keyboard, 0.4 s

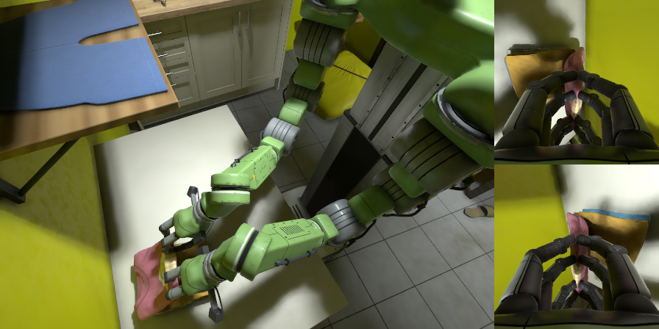R -180 610 156, -62 75 -23, 73 66 19, 0, tips 18 -8 145, 18 7 144, -18 8 144, -18 -7 144. L -149 609 56, -64 76 -15, -71 -65 -26, 0, tips 18 9 145, 18 -6 143, -18 -7 144, -18 9 145. Base. Camera 792, 2 84 55, 100 -2 0

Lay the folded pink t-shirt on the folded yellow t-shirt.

R> d29 f31 w8 i1 l2 L> d27 f31 w9 l2
